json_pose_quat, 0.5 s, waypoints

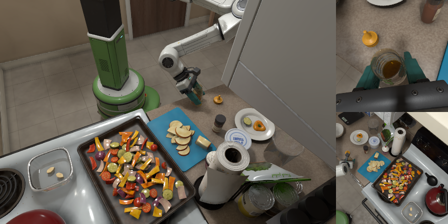R 572 -376 965, 70 -6 -71, -8 -100 0, 49. Camera 601 -1046 1682, -15 60 -79, 95 30 5
{"arm": {"position": [0.572, -0.376, 0.965], "rotation": [0.017, 0.923, -0.038, 0.382], "gripper": 0.049}}

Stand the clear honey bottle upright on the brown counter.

{"arm": {"position": [0.573, -0.376, 0.964], "rotation": [0.025, 0.924, -0.038, 0.381], "gripper": 0.066}}
